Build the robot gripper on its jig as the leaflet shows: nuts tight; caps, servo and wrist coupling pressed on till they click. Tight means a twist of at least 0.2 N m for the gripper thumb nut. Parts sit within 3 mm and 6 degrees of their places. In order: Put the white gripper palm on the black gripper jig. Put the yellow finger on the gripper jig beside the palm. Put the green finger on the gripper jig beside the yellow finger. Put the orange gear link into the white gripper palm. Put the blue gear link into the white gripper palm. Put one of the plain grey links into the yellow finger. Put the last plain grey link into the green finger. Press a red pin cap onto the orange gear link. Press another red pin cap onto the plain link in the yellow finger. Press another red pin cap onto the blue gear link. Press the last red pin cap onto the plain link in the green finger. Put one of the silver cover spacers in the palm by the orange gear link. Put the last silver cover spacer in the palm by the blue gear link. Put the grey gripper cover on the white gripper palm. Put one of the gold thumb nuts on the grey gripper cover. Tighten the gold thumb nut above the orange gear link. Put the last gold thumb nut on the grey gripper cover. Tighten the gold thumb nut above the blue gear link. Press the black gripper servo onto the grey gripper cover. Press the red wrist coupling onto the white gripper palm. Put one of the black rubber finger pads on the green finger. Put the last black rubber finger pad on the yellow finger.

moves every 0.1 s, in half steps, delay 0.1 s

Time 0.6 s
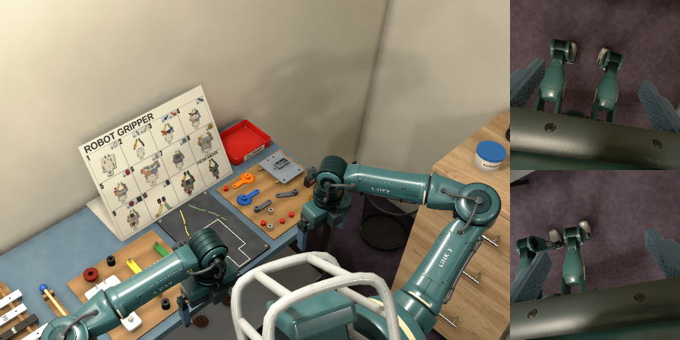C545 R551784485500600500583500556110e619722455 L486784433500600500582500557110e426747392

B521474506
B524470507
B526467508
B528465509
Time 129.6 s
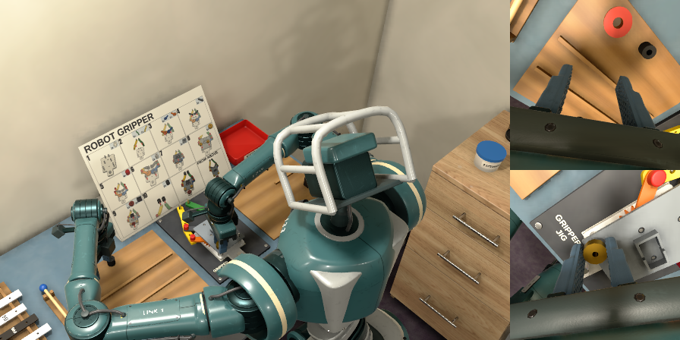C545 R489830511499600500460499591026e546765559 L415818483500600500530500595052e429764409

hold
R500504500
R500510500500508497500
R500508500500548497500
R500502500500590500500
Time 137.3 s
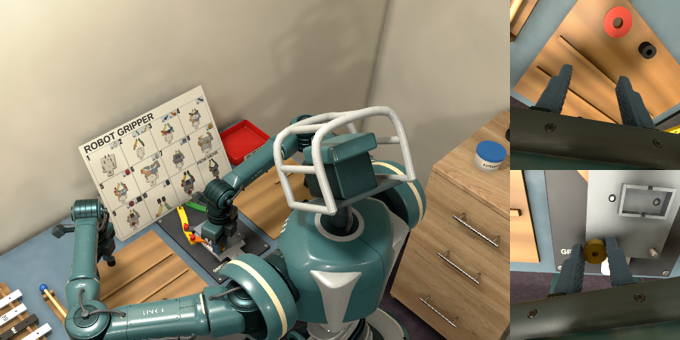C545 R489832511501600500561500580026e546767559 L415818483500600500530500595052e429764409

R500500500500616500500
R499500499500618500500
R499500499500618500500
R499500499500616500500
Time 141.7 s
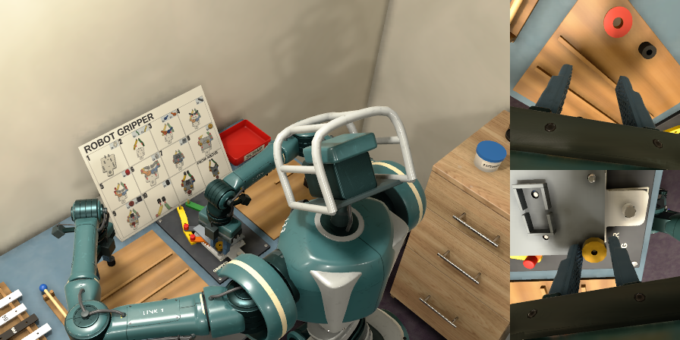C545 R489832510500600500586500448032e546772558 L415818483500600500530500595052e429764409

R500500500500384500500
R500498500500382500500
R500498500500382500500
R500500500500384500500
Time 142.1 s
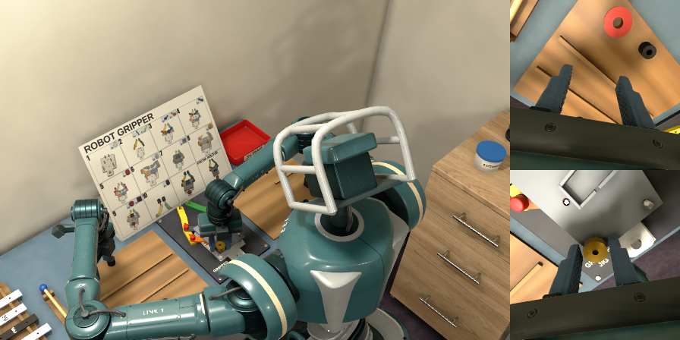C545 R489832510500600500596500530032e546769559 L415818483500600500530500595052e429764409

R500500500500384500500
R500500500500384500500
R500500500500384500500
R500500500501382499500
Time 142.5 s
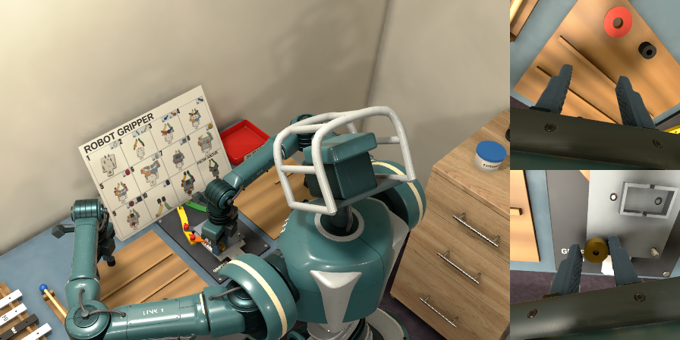C545 R489832510500600500542500591032e546767559 L415818483500600500530500595052e429764409

R501500501501382499500
R500500500500392500482
R499500501500430500500
hold
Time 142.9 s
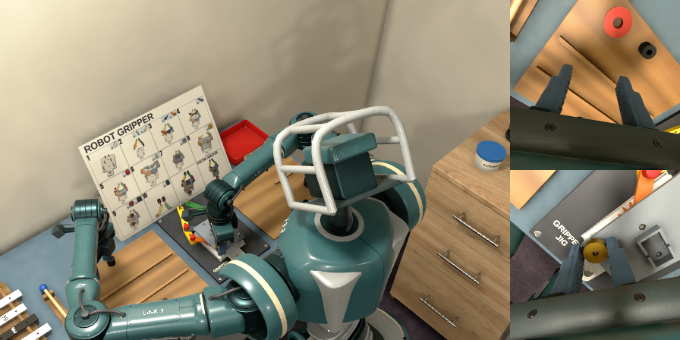C545 R489832511500600500465500593027e545765559 L415818483500600500530500595052e429764409

R500500500
R500500500500508500500
R500500500500548500500
R500500500500590500500
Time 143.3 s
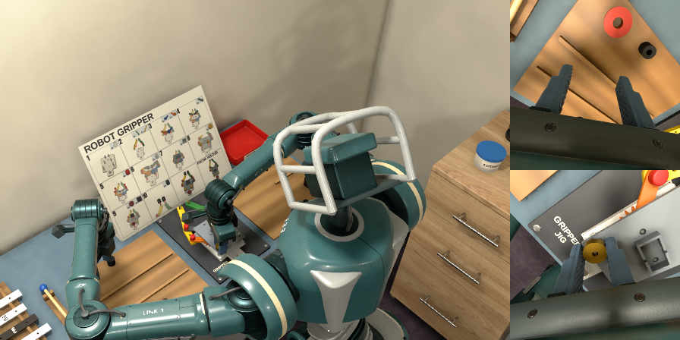C545 R489832511500600500465500594026e545765558 L415818483500600500530500595052e429764409

R499500501500612500500
R499500501500616500500
R500500500500616500500
R500500500500616500500
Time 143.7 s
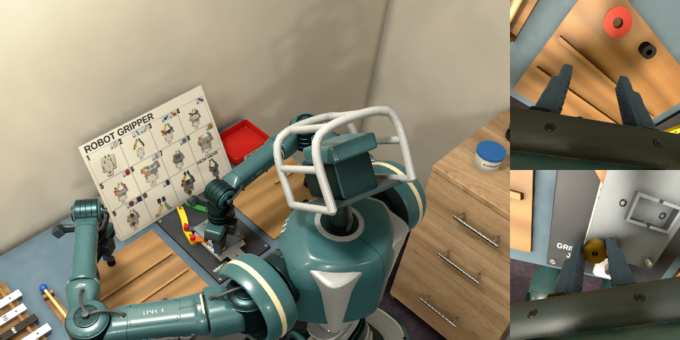C545 R489832511501600500542500591026e545766559 L415818483500600500530500595052e429764409

R500500500500618500500
R499500499500618500500
R499502499500618500500
R499502499500616500500
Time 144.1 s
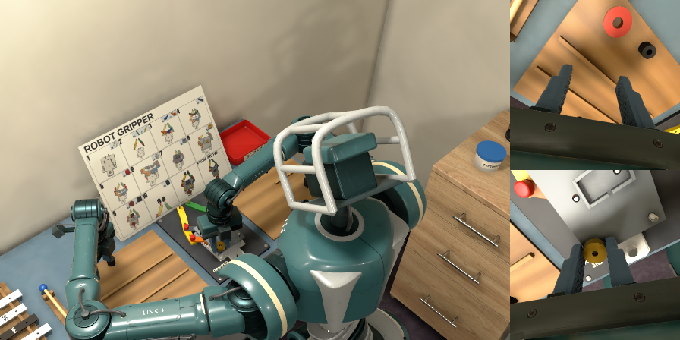C545 R489832511501600500596500528026e546769559 L415818483500600500530500595052e429764409

R499502499500616500500
R499502499500616500500
R499502499500618500500
R497502500500618500500
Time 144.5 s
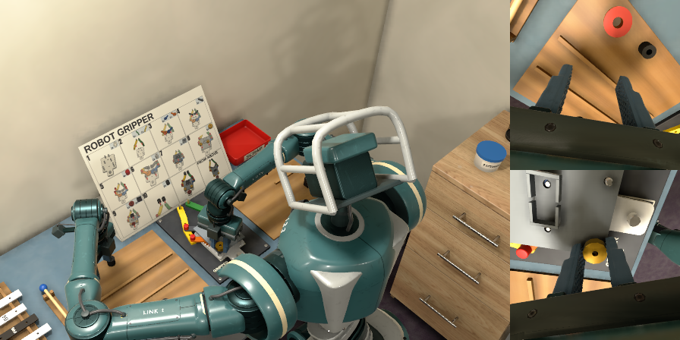C545 R489832511500600500585500447026e546771559 L415818483500600500530500595052e429764409

R497502500500616500500
R497502500500616500500
R497504500500618500500
R497504500500618500500
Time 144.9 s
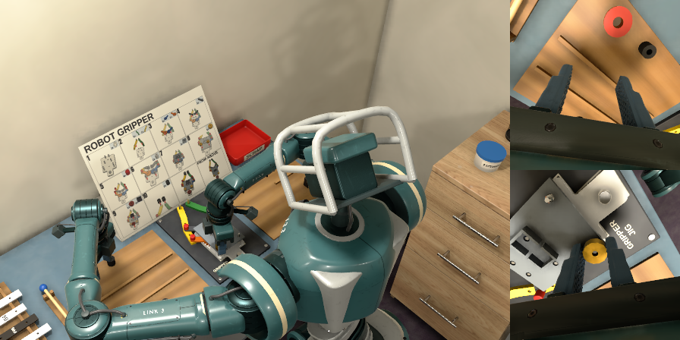C545 R489832511500600500517500401026e547774558 L415818483500600500530500595052e429764409

R497502500500616500500
R497502500500616500500
R497502500501618501500e503524494
R497502500501618501500
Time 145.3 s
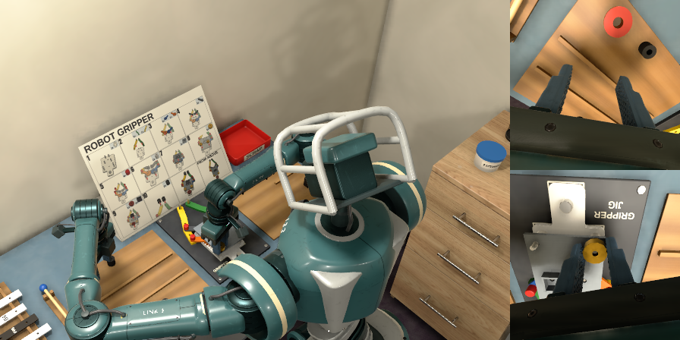C545 R489832510500600500437500422026e547777558 L415818483500600500530500595052e429764409

R497502500500616500500
R499502501500616500500
R499502501500618500500
R499504501500610500500
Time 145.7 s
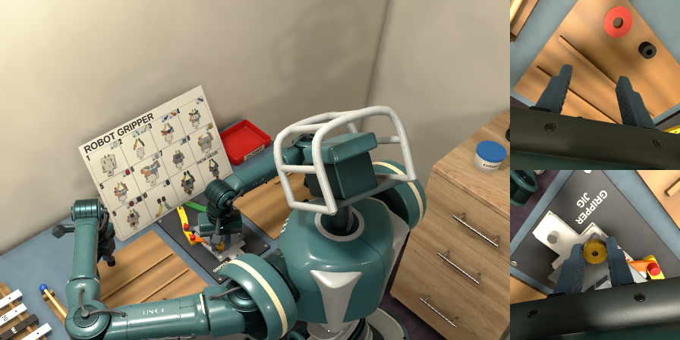C545 R489832511500600500400500495026e548782556 L415818483500600500530500595052e429764409

R499504501500570500500
hold
R499502501500504500500
hold
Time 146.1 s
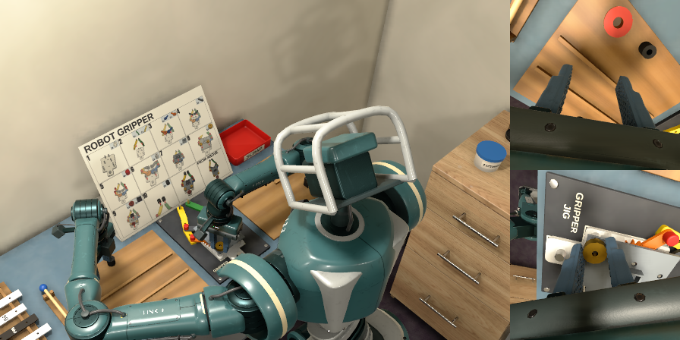C545 R489832511500600500407500536026e548785556 L415818483500600500530500595052e429764409

R499502501500500500514
R499502501500500500506
hold
hold
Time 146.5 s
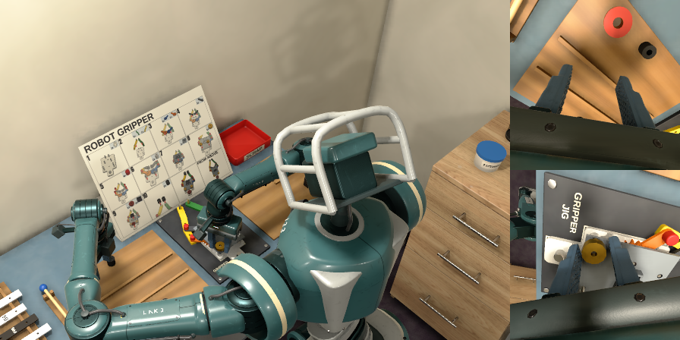C545 R488832511500600500407500537032e548785556 L415818483500600500530500595052e429764409

R501500499500490500500
R500500500500452500500
R500500500500410500500
R500500500500388500500
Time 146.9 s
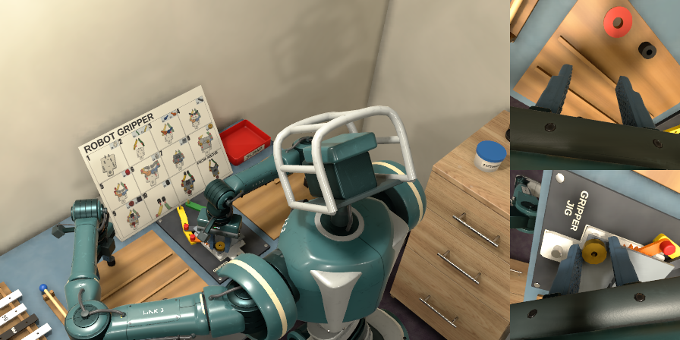C545 R488832511500600500401500515032e548784556 L415818483500600500530500595052e429764409

R499500499500384500500
R500500500500384500500
R501498499500384500500
R503500500500382500500
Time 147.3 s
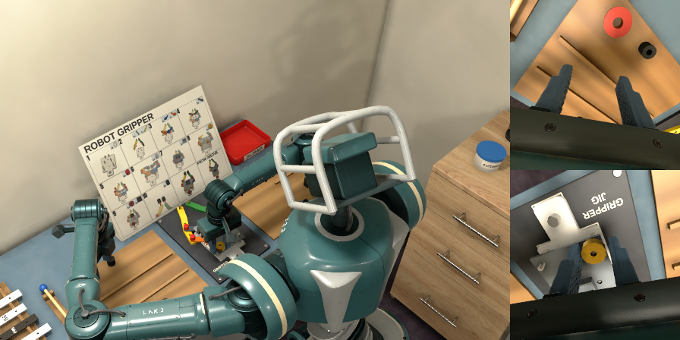C545 R488832511500600500423500436032e547780557 L415818483500600500530500595052e429764409

R500500500500382500500
R500500500500384500500
R500498500499384501500
R500500500500384500500
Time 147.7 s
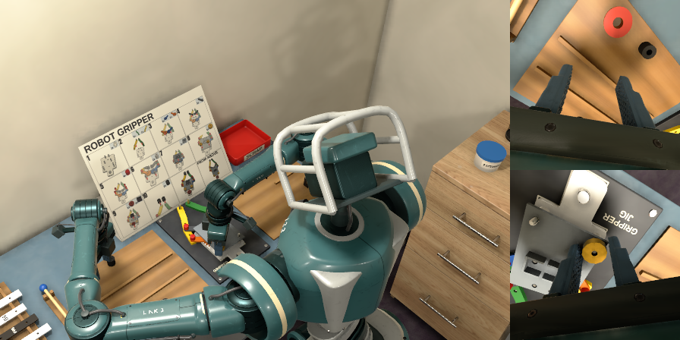C545 R489832510500600500497500400032e547776558 L415818483500600500530500595052e429764409

R500500500500384500500
R500500500500382500500
R501500501500382500500
R500500500500384500500
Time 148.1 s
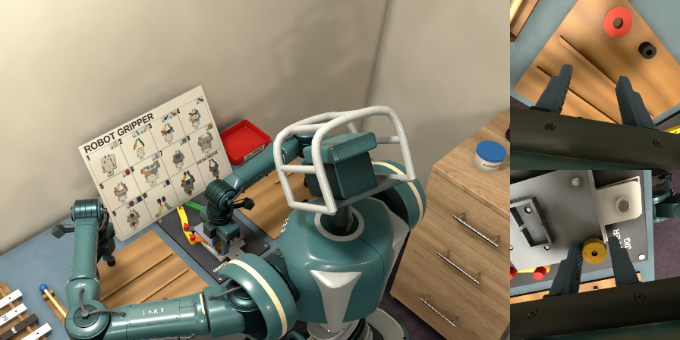C545 R489832511500600500573500431032e547772558 L415818483500600500530500595052e429764409

R499500499500384500500
R499500499500384500500
R500500500500382500500
R500500500500382500500
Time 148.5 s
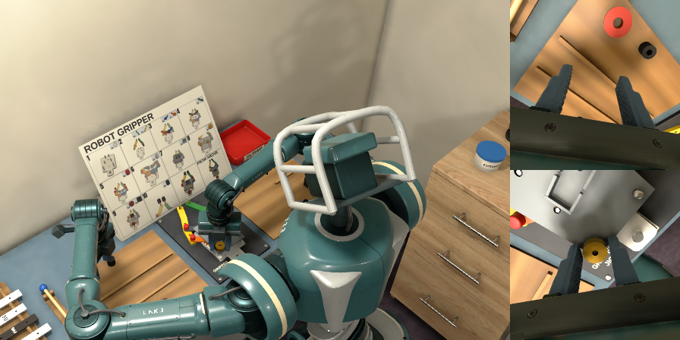C545 R489832511500600500600500509032e546770559 L415818483500600500530500595052e429764409

R500500500499384499500
R500500500500384500500
R500500500500384500500
R500500500500384500500
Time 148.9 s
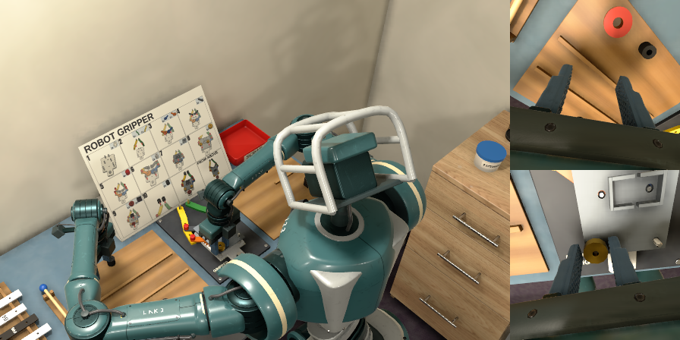C545 R489832511500600500559500580032e546767559 L415818483500600500530500595052e429764409

R500500500500384500500
R501500501500382500500
R500498500500390500482
R500498500500430500500
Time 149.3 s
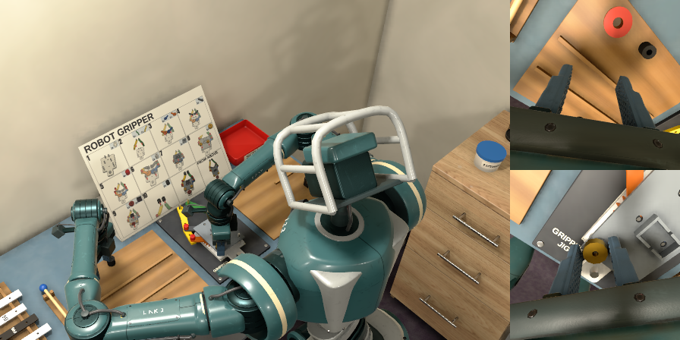C545 R489832511500600500479500598031e545766559 L415818483500600500530500595052e429764409

hold
R500500500500496500500
R500500500500508500500
R500500500500546500500
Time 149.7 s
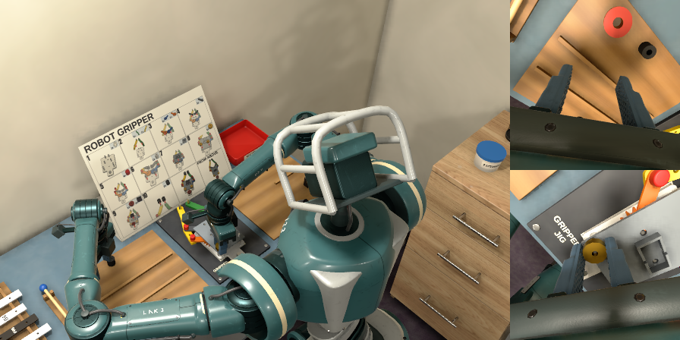C545 R489832511500600500460500592025e545765559 L415818483500600500530500595052e429764409

R499500499500590500500
R500500500500612500500
R500500500500616500500
R500500500500618500500
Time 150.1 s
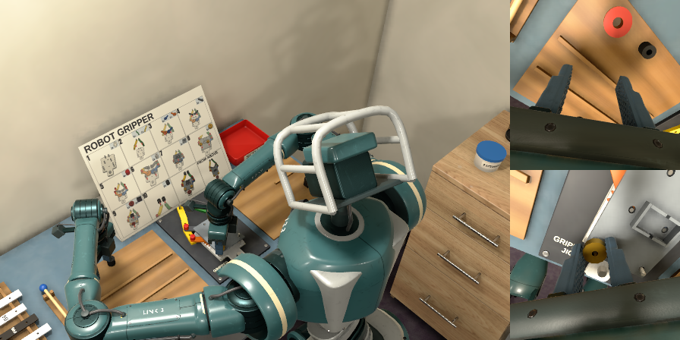C545 R489832511500600500522500598025e545766559 L415818483500600500530500595052e429764409

R500500500500618500500
R500500500500616500500
R500500500500616500500
R499500499500618500500
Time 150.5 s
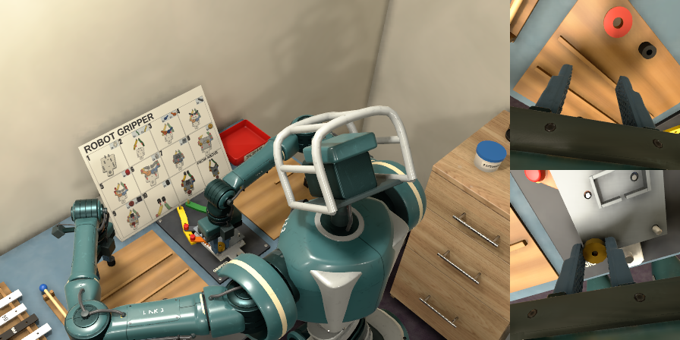C545 R489832511500600500588500548025e546768559 L415818483500600500530500595052e429764409

R499500499500618500500
R500500500500616500500
R500500500500616500500
R500500500500616500500
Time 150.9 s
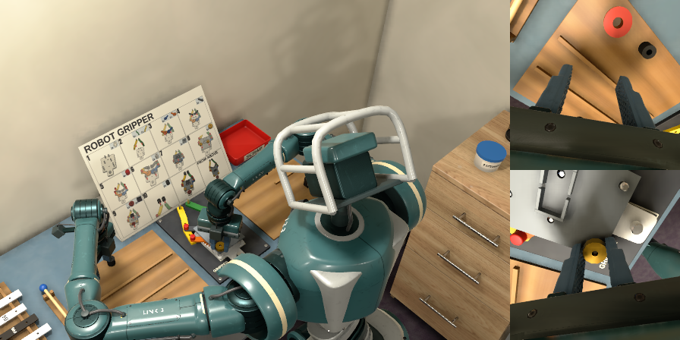C545 R489832511500600500594500466025e546770559 L415818483500600500530500595052e429764409

R499500499500618500500
R499500499500618500500
R499500499500616500500
R499500499500616500500
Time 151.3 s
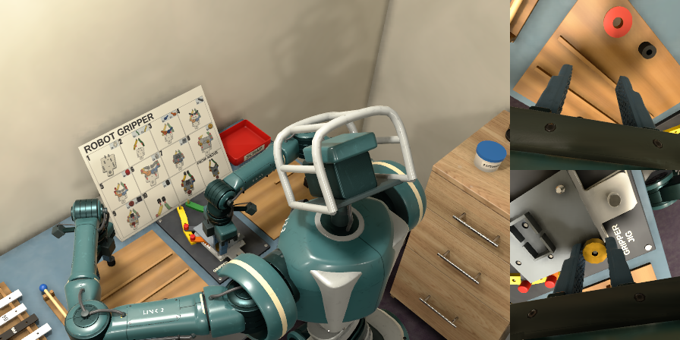C545 R489832511500600500537500407025e547773558 L415818483500600500530500595052e429764409

R499500499500616500500
R499500499500618500500
R499500499500618500500
R499500499500616500500
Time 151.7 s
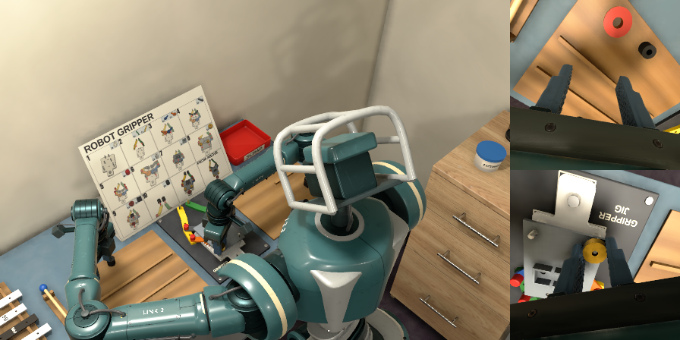C545 R489832511500600500455500411025e547777558 L415818483500600500530500595052e429764409

R500500500500616500500
R500500500500618500500
R499500499501618501500
R500502500501616501500
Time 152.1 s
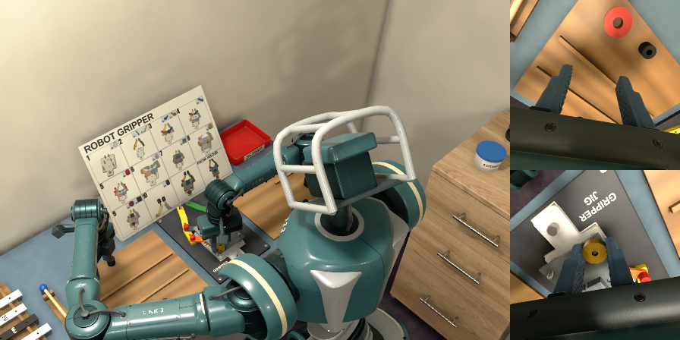C545 R489832511500600500403500475025e548780557 L415818483500600500530500595052e429764409

R500502500500608500500
R500502500500570500500
R500502500500528500500
hold
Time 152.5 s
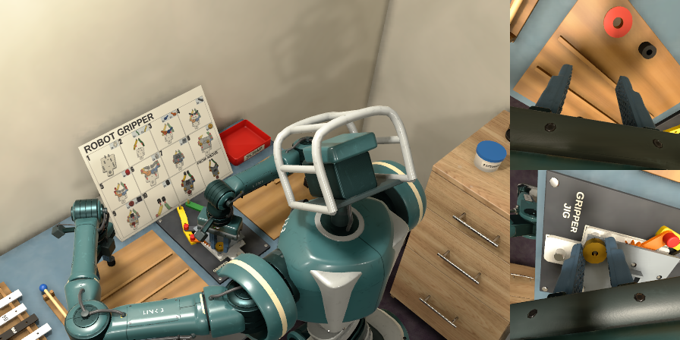C545 R489832511500600501407500536025e548784556 L415818483500600500530500595052e429764409

hold
R500502500500500500514
R500502500500500500507
hold
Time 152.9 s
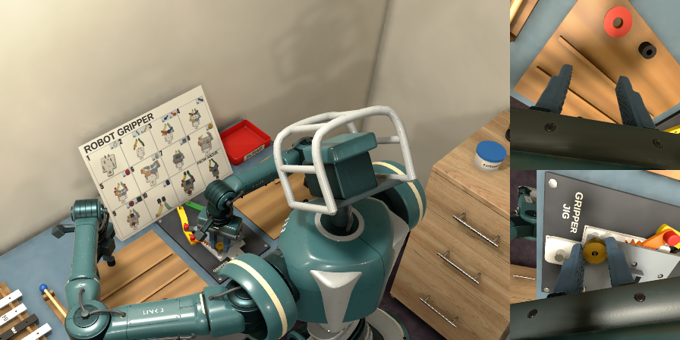C545 R489832511500600501407500537030e548784556 L415818483500600500530500595052e429764409

hold
R500500500500492500500
R500500500500452500500
R500498500500408500500
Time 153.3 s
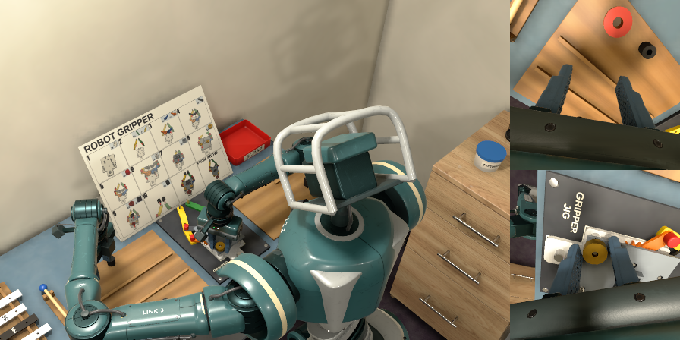C545 R489832511500600501405500531032e548784556 L415818483500600500530500595052e429764409

R499498499500386500500
R499500499500382500500
R500500500500382500500
R500500500499382499500
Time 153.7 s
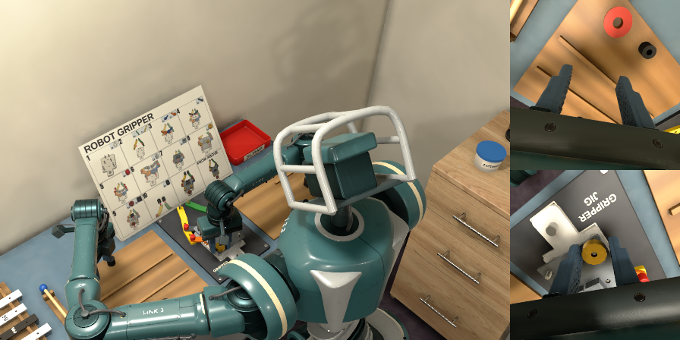C545 R488832510499600501412500453032e547780557 L415818483500600500530500595052e429764409

R500498500499382499500
R499498499500382500500
R500498500499382501500
R500500500499382501500
